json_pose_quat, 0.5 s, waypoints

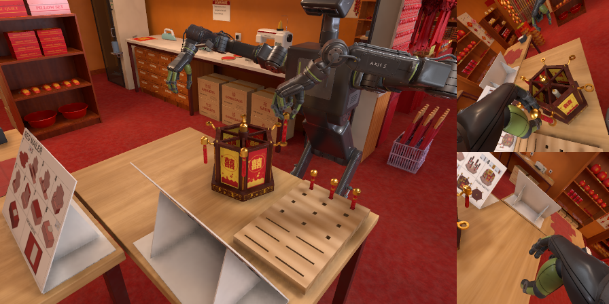R 462 -397 265, 1 1 -100, 100 -1 1, 53, tips 15 13 124, 24 80 125, 6 81 125, -10 41 66, -22 39 60. L 443 95 280, -1 -3 -100, -50 86 -2, 15, tips 15 -31 124, 24 -61 126, 6 -60 125, -10 -43 56, -22 -42 51. Base. Camera 1169 531 626, -63 -59 -50, -68 73 0
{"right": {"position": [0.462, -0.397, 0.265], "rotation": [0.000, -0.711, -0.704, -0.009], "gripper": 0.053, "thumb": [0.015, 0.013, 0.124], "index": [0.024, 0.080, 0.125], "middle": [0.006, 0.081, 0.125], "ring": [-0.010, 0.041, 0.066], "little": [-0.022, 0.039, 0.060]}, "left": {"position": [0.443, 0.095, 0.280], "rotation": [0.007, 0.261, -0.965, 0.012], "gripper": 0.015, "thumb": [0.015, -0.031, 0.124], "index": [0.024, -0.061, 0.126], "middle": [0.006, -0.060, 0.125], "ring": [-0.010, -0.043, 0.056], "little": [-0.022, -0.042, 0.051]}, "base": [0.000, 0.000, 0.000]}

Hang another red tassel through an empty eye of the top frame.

{"right": {"index": [0.024, 0.081, 0.125], "little": [-0.021, 0.039, 0.059]}, "left": {"position": [0.443, 0.095, 0.270], "rotation": [0.005, 0.261, -0.965, 0.007], "gripper": 0.000, "thumb": [0.017, -0.052, 0.117], "index": [0.022, -0.050, 0.122], "middle": [0.006, -0.050, 0.121], "little": [-0.021, -0.041, 0.051]}}
